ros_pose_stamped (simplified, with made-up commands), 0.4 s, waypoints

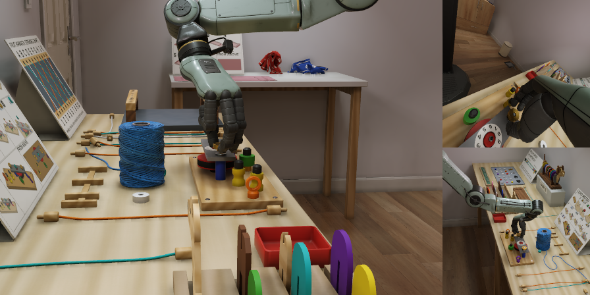R 599 129 92, 0 0 -100, -54 84 0, 36, tips 19 28 148, 31 83 150, 8 84 150, -13 48 80. Camera 514 1228 318, 7 -97 -21, -100 -8 1
pose: {position: {x: 0.5987, y: 0.1289, z: 0.0918}, orientation: {x: 0.283, y: -0.959, z: -0.001, w: 0.001}}
gripper: {position: 0.0362}
thumb: {thumb_x: 0.0193, thumb_y: 0.0281, thumb_z: 0.1484}
index: {index_x: 0.0306, index_y: 0.0833, index_z: 0.1497}
middle: {middle_x: 0.0084, middle_y: 0.0836, middle_z: 0.1499}
ring: {ring_x: -0.0134, ring_y: 0.0481, ring_z: 0.0797}

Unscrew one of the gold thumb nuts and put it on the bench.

pose: {position: {x: 0.5983, y: 0.1283, z: 0.0907}, orientation: {x: 0.055, y: -0.998, z: 0.001, w: -0.002}}
gripper: {position: 0.0366}
thumb: {thumb_x: 0.0193, thumb_y: 0.0277, thumb_z: 0.1485}
index: {index_x: 0.0306, index_y: 0.0829, index_z: 0.1497}
ring: {ring_x: -0.0134, ring_y: 0.0481, ring_z: 0.0798}
